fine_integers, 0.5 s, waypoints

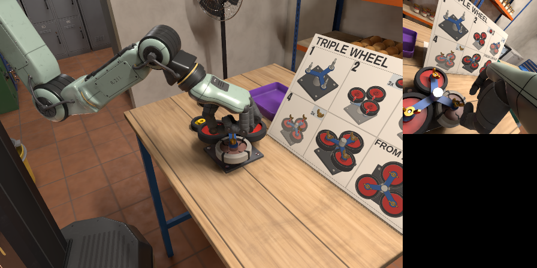R 611 -239 956, 7 -2 -100, 94 -34 7, 11, tips 22 35 128, 24 76 130, 8 53 89, -13 49 79. Camera 476 -818 1377, 8 82 -57, 98 -16 -9
61136,-23878,95615,25271,17682,684,1068,2206,3453,12842,2354,7606,13002,801,5255,8901,-1308,4864,7944

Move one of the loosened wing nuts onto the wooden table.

61134,-24060,92140,25195,17794,688,975,2208,3534,12767,2354,7706,13002,797,5185,8956,-1307,4862,8027
